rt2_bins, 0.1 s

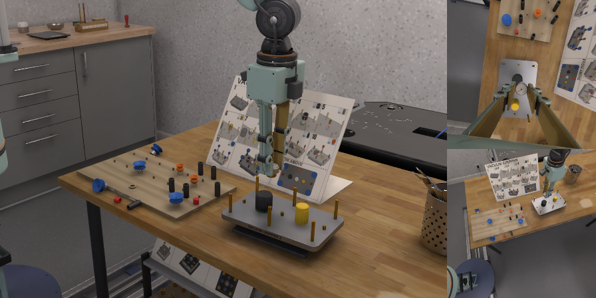R 892 387 173, -1 1 -100, -4 100 1, 35. Base. Camera 1532 -523 650, -61 70 -37, 75 66 0

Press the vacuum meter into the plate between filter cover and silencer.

0 137 126 123 129 128 130 220 128 128 128
